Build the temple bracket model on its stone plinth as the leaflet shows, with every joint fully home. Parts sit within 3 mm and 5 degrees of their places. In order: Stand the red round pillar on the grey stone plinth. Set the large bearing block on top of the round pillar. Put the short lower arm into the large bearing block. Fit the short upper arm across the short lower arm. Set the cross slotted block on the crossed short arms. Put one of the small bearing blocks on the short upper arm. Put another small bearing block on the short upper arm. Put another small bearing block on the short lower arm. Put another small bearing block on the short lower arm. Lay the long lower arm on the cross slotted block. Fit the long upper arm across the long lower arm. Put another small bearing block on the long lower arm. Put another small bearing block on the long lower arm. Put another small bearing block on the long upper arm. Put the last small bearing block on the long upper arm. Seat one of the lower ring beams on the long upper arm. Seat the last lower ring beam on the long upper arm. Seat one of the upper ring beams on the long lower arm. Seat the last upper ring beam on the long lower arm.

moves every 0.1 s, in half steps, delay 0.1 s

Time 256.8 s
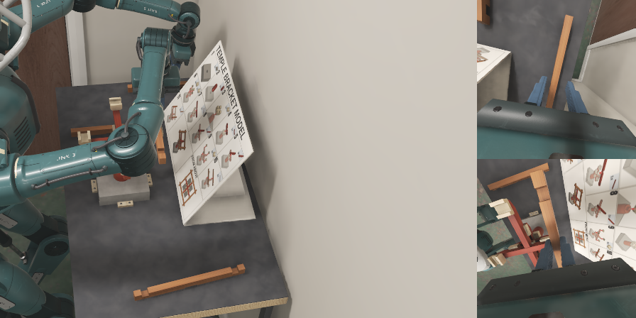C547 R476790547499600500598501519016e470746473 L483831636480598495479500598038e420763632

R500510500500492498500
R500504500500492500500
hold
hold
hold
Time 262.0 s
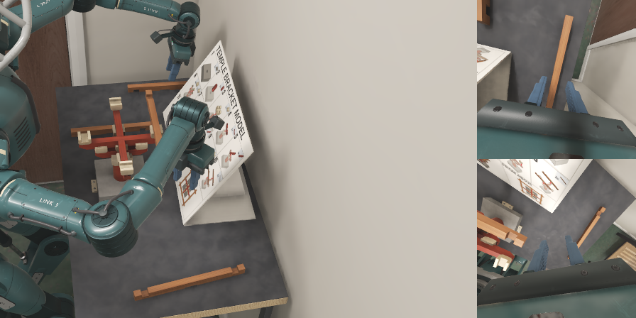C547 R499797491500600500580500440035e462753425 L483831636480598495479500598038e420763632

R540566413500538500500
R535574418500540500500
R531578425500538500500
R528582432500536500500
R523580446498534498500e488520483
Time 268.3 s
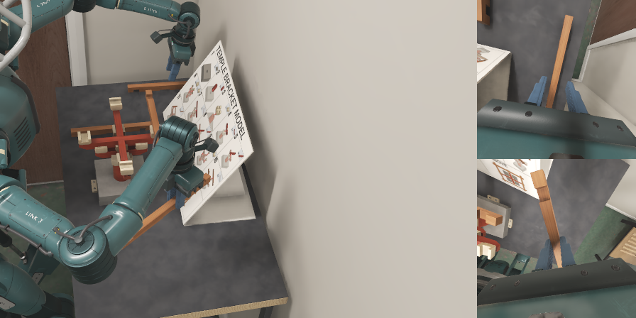C547 R491792481501600500577500436016e456753416 L483831636480598495479500598038e420763632

R424466579500466502500e521470542
R424472579500468502500e522468548
R422474581500468500500
R418480580502466500500
R417484577502466500500
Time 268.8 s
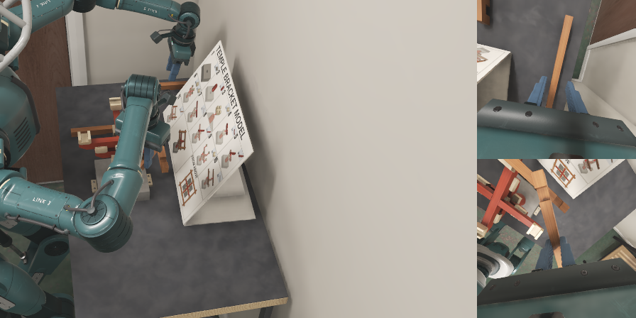C547 R470783502501600500592499462016e461745427 L483831636480598495479500598038e420763632

R419488574502466502500
R421490574500468502500
R423494575500468500500
R423496575500466500500e509472588
R425502575502468500500
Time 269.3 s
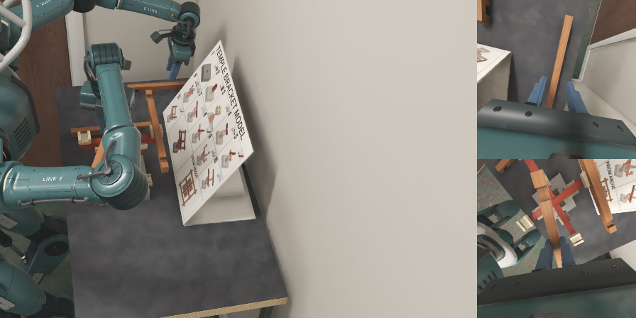C547 R449781521500600500600500491016e467739447 L483831636480598495479500598038e420763632

R431512570502472502500
R439522560500474502500
R452530547500478500500
R471536528502484500500
R486536515502488500500
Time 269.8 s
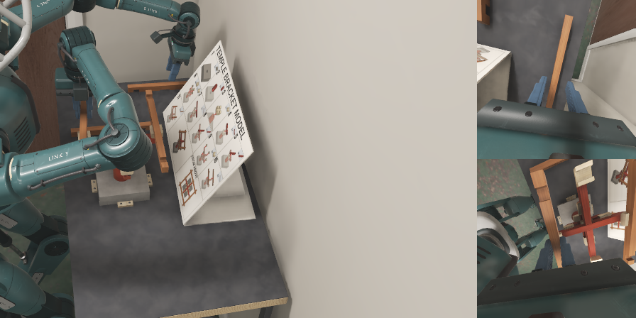C547 R434786536500600499599500514016e467736468 L483831636480598495479500598038e420763632

R497530505
R500522502500496500500
R500512500500496500500
R502506500500492500500
hold
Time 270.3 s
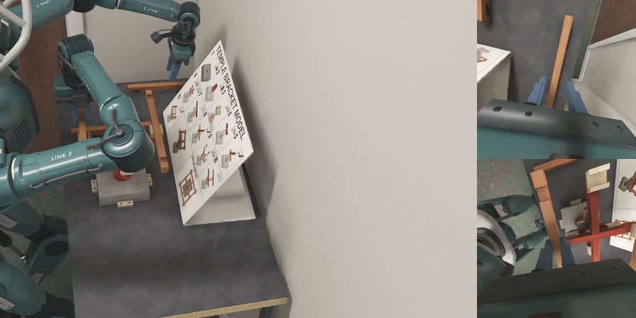C547 R433792537500600500598500521016e468740471 L483831636480598495479500598038e420763632

hold
R500500500
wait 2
R500506500
R500514500
R500514498
hold
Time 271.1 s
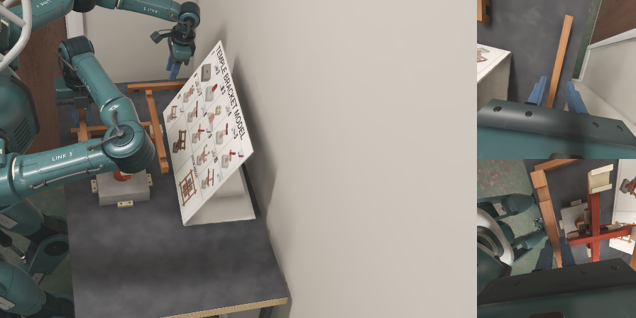C547 R433793537500600500597500522016e469741471 L483831636480598495479500598038e420763632

hold
hold
R502504502
R502512502
R502518502
R500512500
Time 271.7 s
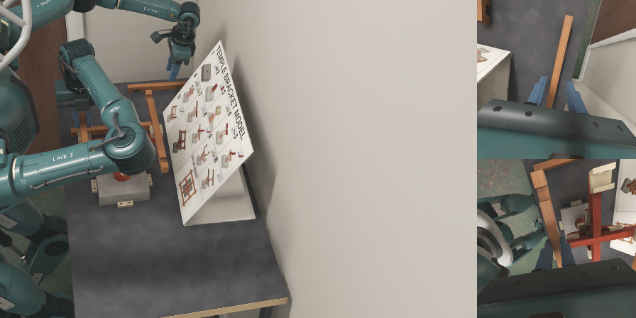C547 R433796538500600500597500522016e469742472 L483831636480598495479500598038e420763632

hold
hold
hold
R500500500500500500515 L500502500500500500496
R500500500500500500513 L500514498
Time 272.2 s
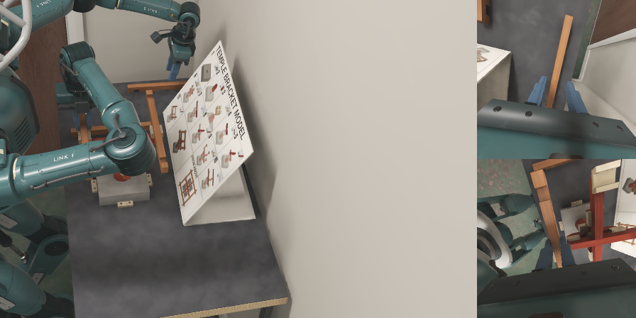C547 R433797538500600500597500522016e469743472 L483831636480598495479500598038e420763632

L500526498500498498500
L500534498
R500498500 L500536500
R500488500 L502530498
R502474500 L502522500
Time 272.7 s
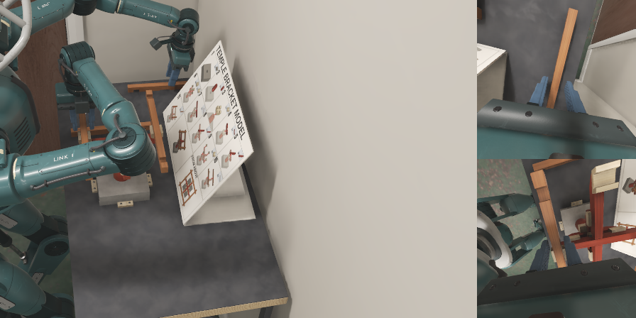C547 R433796538500600500597500522029e469742472 L483838635481598495478500598034e421767632

R502466500 L502514500
R500468500 L500510500
R500476500
R500484500
hold
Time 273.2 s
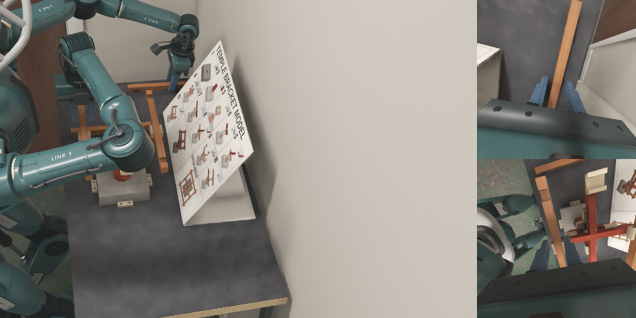C547 R433790538500600500597500522029e468739471 L483841635481598495479500598034e421768631

hold
hold
R504492491 L500500500500500500475
R509484479
R516482458
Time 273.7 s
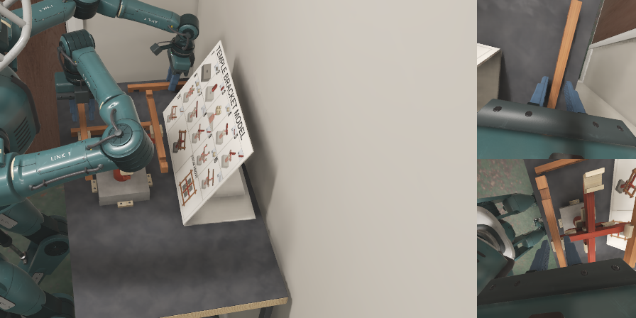C547 R434788537500600500597500522029e468739470 L483841636481598495479500598028e421768631

R523488437
R531490419
R538490404 L500498500
R540492398 L500488500
R541496394 L502476500
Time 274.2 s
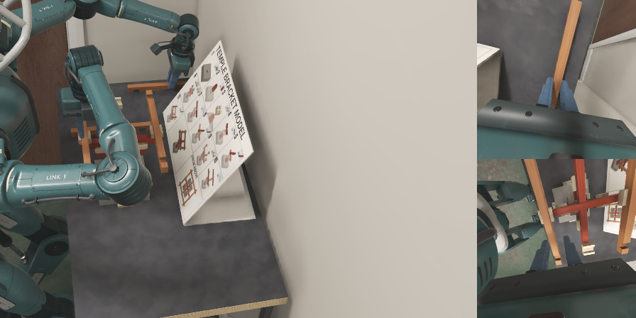C547 R442784517500600500597500522029e468741451 L483841636481598495479500598016e421768631

R541500392 L502460500
R543502391 L500452500
R545502393 L498452500
R544504395 L498464502
R543504395 L498478500
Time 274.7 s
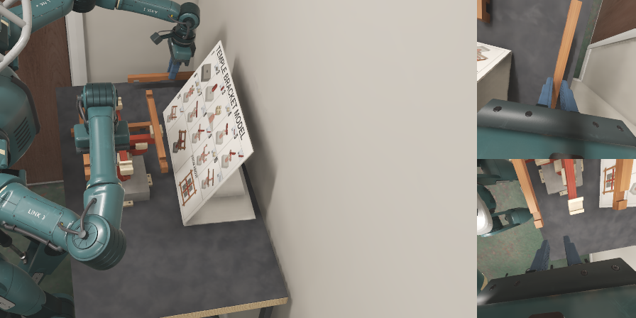C547 R453784490500600501597500522029e459750421 L483830635481598496479500598016e420763633

R541506394 L498488500
R538504396e423526425
R536504395e422520437
R539506400e426518446
R539508410
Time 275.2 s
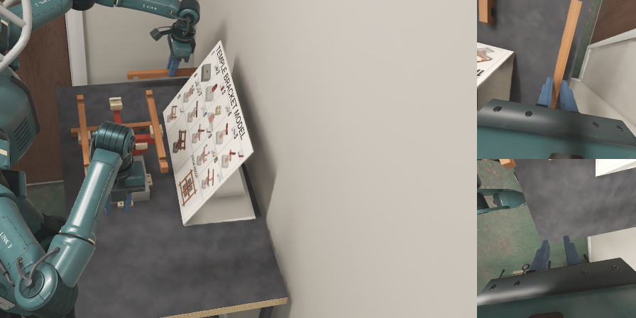C547 R464786460499600501597500522029e436759397 L483828636481598495479500598016e420762633

R537510420
R532512431
R524514448
R514514466
R506512481
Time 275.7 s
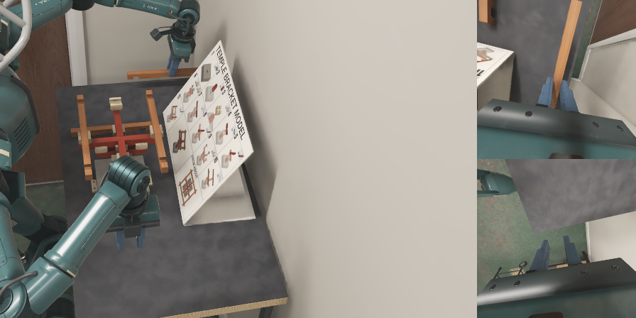C547 R471789445499600500597501522029e428762392 L483828636481598495479500598016e420762633

R504510493
hold
hold
hold
L500486498
L499472496500502500500
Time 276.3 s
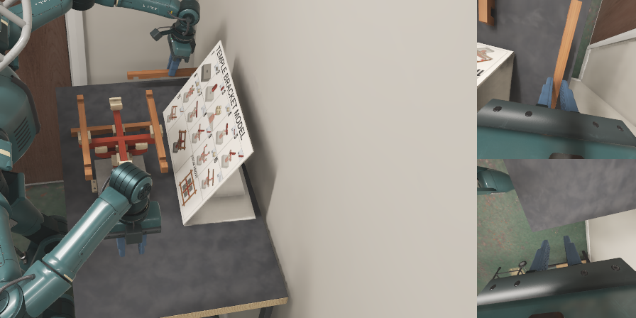C547 R472791444500600500597500522029e426763391 L483828636481598495479500598016e420762633

L498452489
L496438483
L488422471
L477416456
L471418440
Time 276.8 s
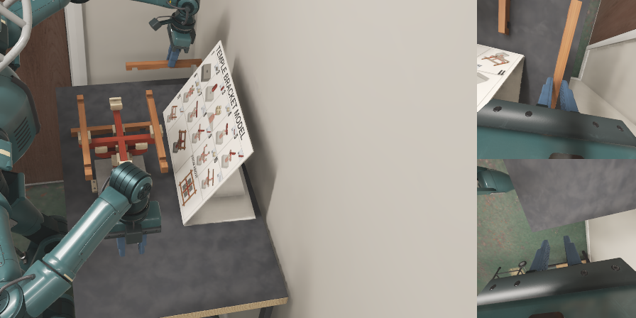C547 R472790444500600500597500522029e426763391 L481813631481598496479500598016e416754635

L467426427e483458504
L467432421
L465438418
L464448414
L463456410500502502500
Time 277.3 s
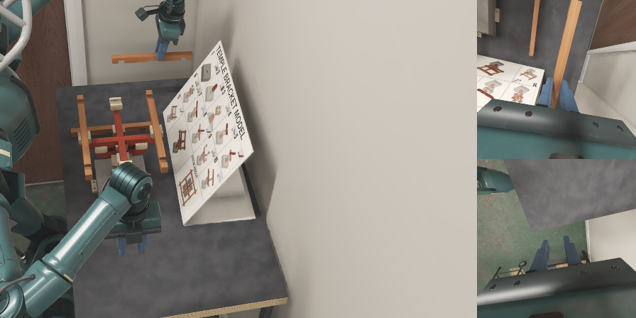C547 R472790444500600500597500522029e426763391 L474796613481598496479500598016e412746636

L465460404
L465462402
L465466402e511470478
L466468406e514468474
L466476408
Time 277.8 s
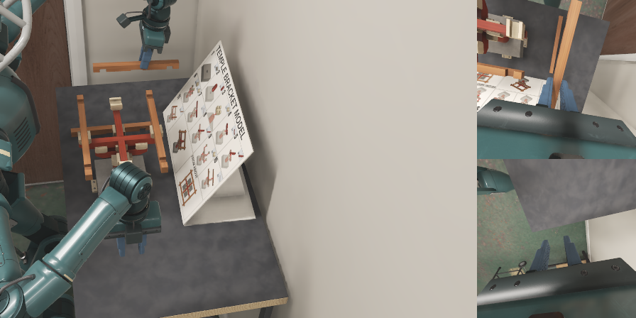C547 R472790444500600500597500522029e426763391 L465786589481598496480500598016e413739632

L467484412
L469492421
L474500435
L482510453
L490518471498502500500
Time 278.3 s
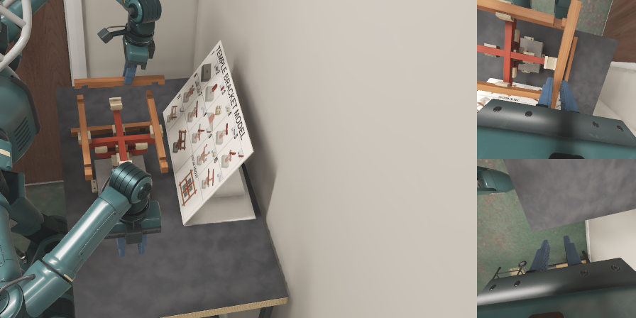C547 R472790444500600500597500522029e426762391 L457782568481598497480500598016e418734625

L495520487
L499518496500500500500
L500512500500496500500
L498508500500492500500
hold
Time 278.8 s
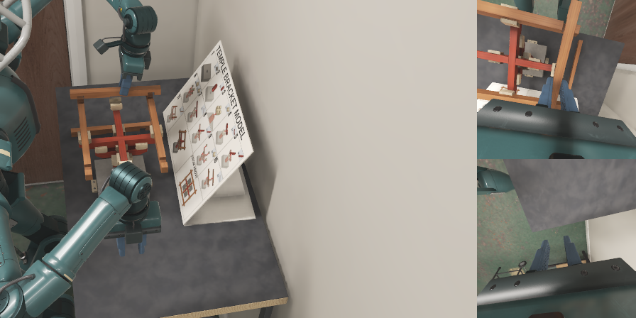C547 R472790444500600500597500522029e426762391 L455786564481598496480500598016e420735624

hold
hold
L500502502
L500508502
L500512502
L500510500
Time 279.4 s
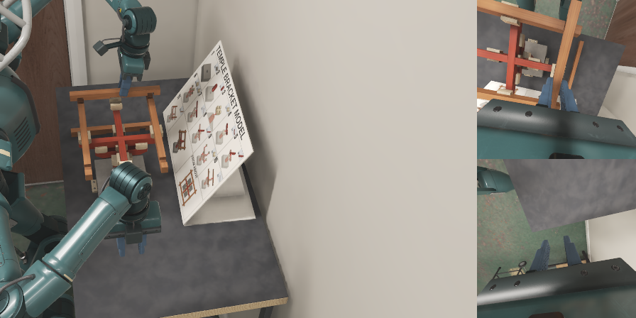C547 R472790444500600500597500522029e426762391 L455788564481598495478500597016e419735625

hold
hold
hold
L500506500
L500518500
L500526500e500504502
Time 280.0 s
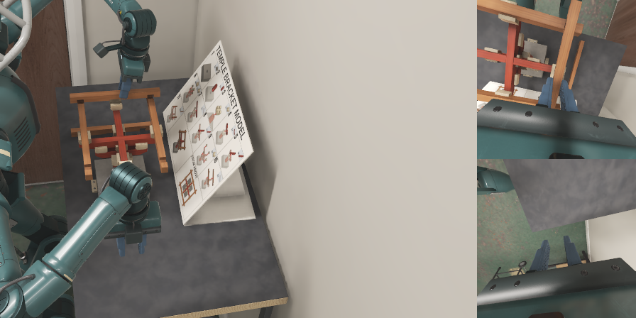C547 R472790444500600500597500522029e426762391 L455789564481598495478500597016e420736625

L500522500
hold
hold
hold
L498500500
hold
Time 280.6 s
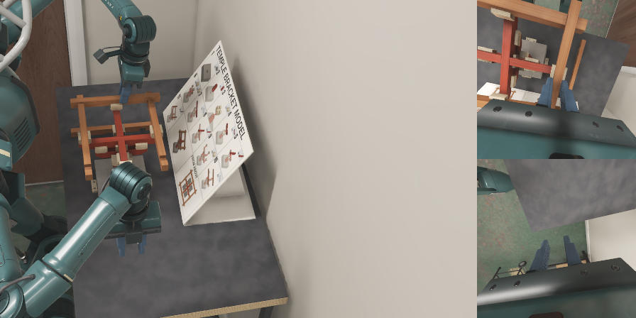C547 R472790444500600500597500522029e426763391 L455793564481598495478500597016e420737625

L500500500
L504500499
L500498498
L496498499
L498498502
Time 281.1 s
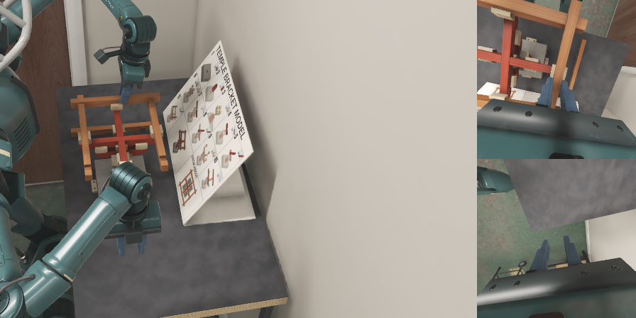C547 R472790444500600500597500522029e426763391 L455793564481598495477500597016e420737625

L503500503
hold
L500500500
hold
hold
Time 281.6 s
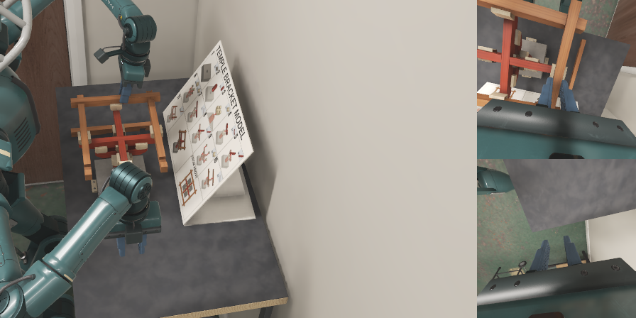C547 R472790444500600500597500522029e426763391 L455793564481598495478500597016e420737625

hold
hold
L500506500
L500512500
hold
L500504502
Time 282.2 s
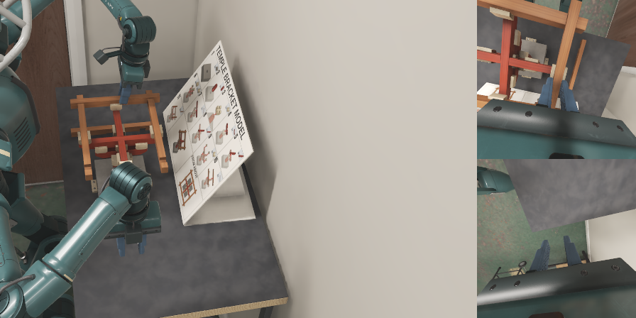C547 R472790444500600500597500522029e426763391 L455794564481598495478500597016e420738625

hold
hold
L500500500500500500519
hold
hold
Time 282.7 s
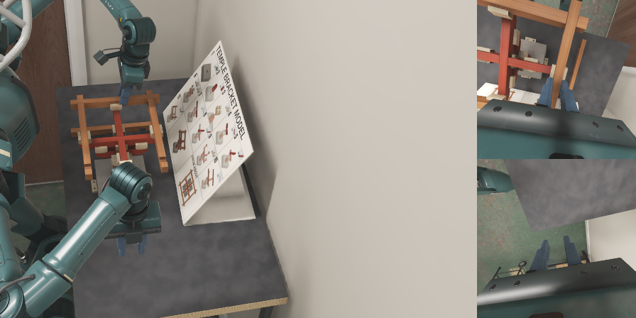C547 R472790444500600500597500522029e426763391 L455795564481598495477500597021e420738626

hold
hold
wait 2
L500490500
L500476500
L495462511
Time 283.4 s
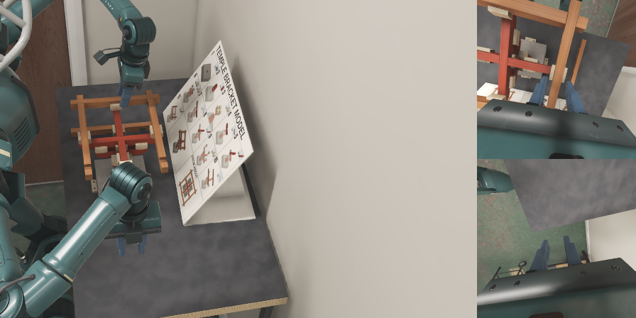C547 R472790444500600500597500522029e426763391 L455794564481598495477500597035e420738626

L489456530e472480516
L483470558
L477494581
R500500500 L477534581
L481572563
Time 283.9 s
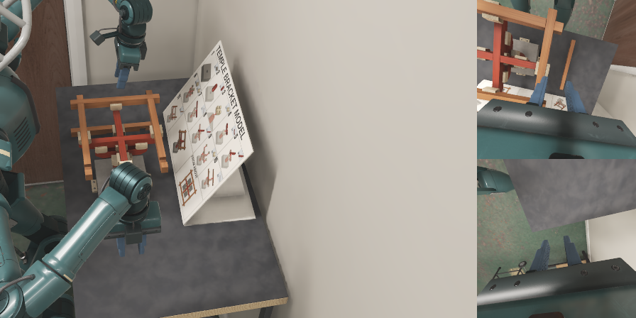C547 R472790444500600500597500522029e426762391 L451787575481598495477501597035e411736632

L487600538
L491610523
L497608512e504538509
L503602507500498500500
L502588500
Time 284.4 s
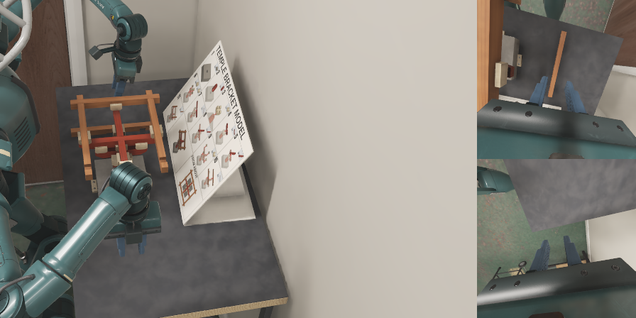C547 R472790444500600500597500522029e426763391 L448811585481598495477500597035e406748640

L498576498
L496560499
L498542502
L500526502
L502516500
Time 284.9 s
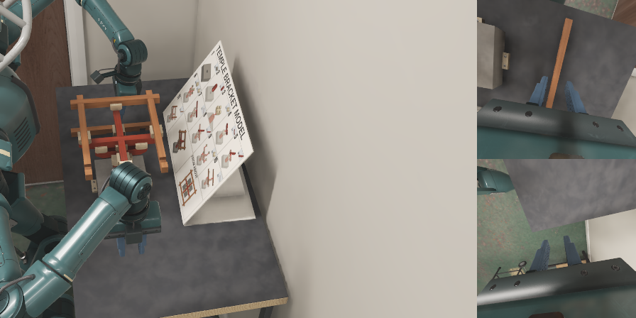C547 R472790444500600500597500522029e426763391 L448829585481598495477500597035e409755640

L502510500
hold
hold
hold
L500512500
L500526500
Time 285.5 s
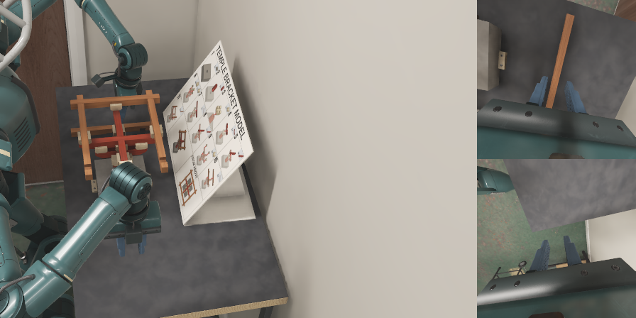C547 R472790444500600500597500522029e426763391 L448831585481598495477500597035e410756640

L500536500
L500536500
L500530502
L500522502e505502497
L498512502
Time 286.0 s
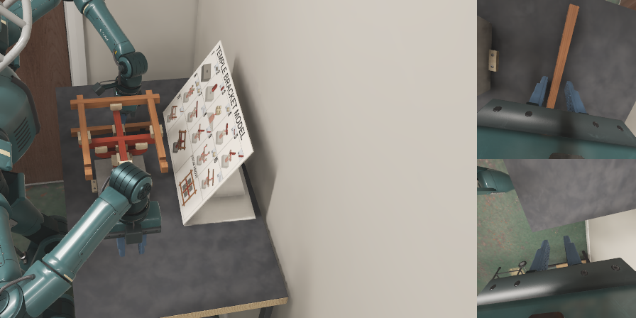C547 R472790444500600500597500522029e426763391 L448840585481598495477500597035e411760639

L498506500
L498504500
hold
hold
hold
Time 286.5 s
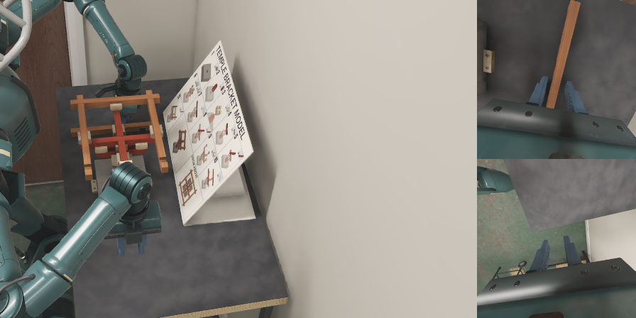C547 R472790444500600500597500522029e426763391 L448841585481598495477500597035e411760639

L500500500500502500474
hold
hold
hold
hold
hold
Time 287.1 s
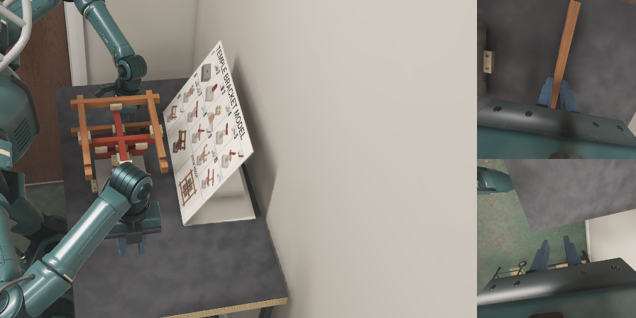C547 R472790444500600500597500522029e426763391 L448841585481598495477500597016e411760639

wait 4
L500496500
L500486500
L500472498
L500456498
L500452498
L502458500
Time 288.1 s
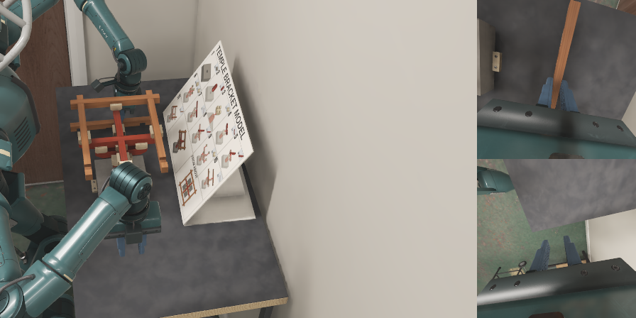C547 R472790444500600500597500522029e426762391 L448833585481598495477501597016e410756640

L500470500
L500482500
L500492500
hold
hold
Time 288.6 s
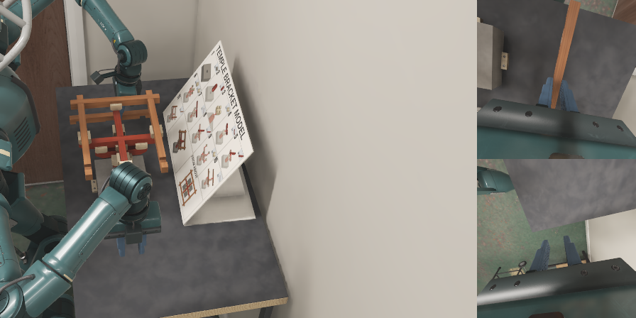C547 R472790444500600500597500522029e426763391 L448829585481598495477501597016e409755640

hold
L500484498
L502468498500498500500
L502448498
L500432498
L499414496e488460497
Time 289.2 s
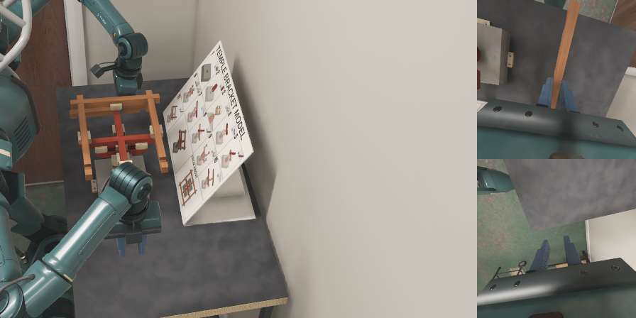C547 R472790444500600500597500522029e426763391 L448819585481598495477501597016e408751640

L500402492
L504392484
L507390479
L506392473
L506398464
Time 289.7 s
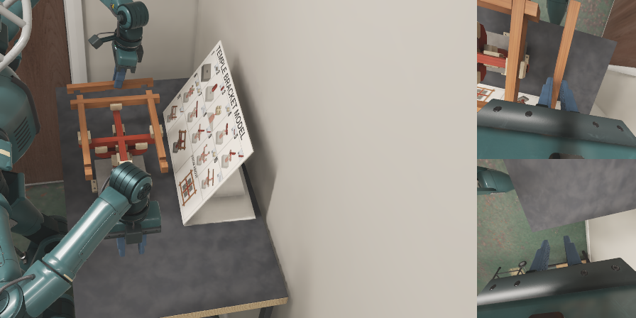C547 R472790444500600500597500522029e426763391 L449791581481598495477501597016e407740636

L512408447500498502500e526448457
L518420430e536446443
L519440416
L519458406
L523474399
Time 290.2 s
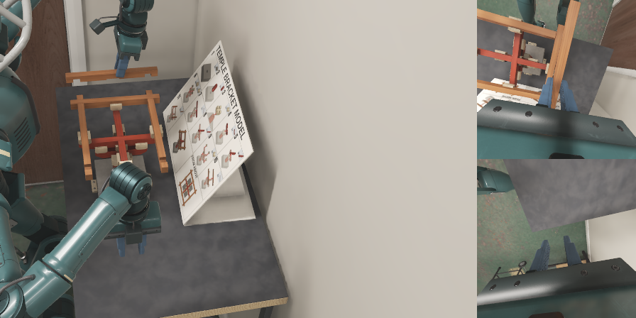C547 R472790444500600500597500522029e426763391 L453774565480598495476500597016e414729625

L525484393
L527498391
L526508393
L526516393
L526522395
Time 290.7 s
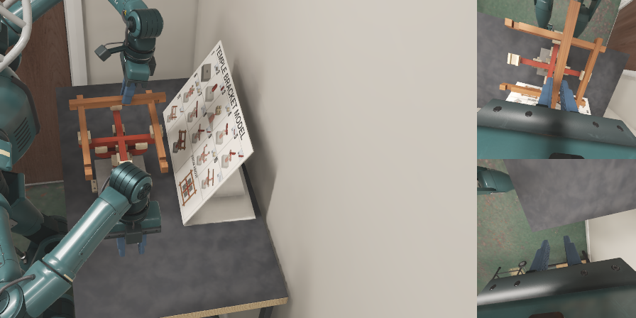C547 R472790444500600500597500522029e426763391 L460772537480598495476500597016e428725604

L525526401
L524528411500498498500
L519532424e516510430
L514534440
L509534459
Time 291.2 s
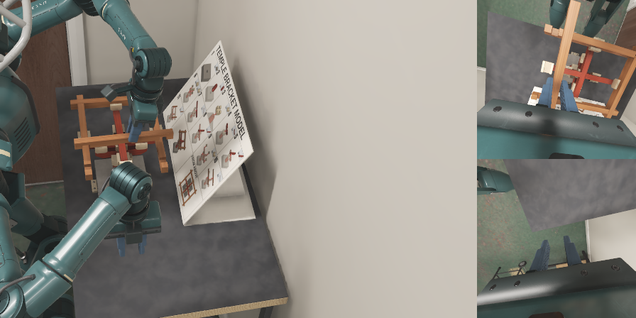C547 R472790444500600500597500522029e426763391 L466779514480598495475500597016e436728581

L505532477498498500500
L504526491
L501520496500500500500
L500512498500506500500
L498508500500508500500
